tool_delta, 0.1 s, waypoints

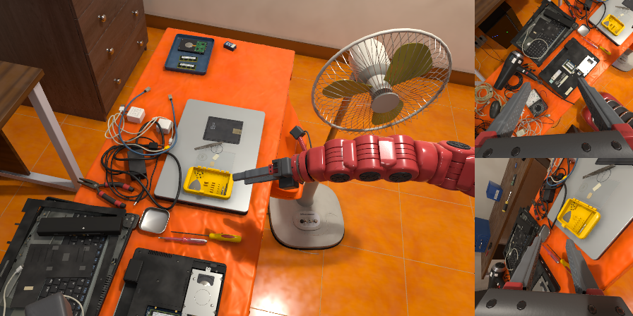R 68 747 497, -80 58 15, 59 74 32, 41. L -107 443 56, -26 90 35, 79 -1 61, 80. Camera 902, 6 80 60, 100 -7 0

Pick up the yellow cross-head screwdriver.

R433501491527521408500 L500500500500500500500
